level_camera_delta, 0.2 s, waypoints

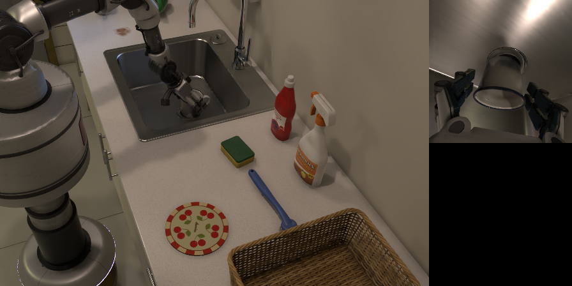R -46 1087 1313, 37 86 34, -67 0 74, 108. Camera 1879, 3 71 71, 100 -4 0

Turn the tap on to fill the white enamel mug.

R533386466512505486437
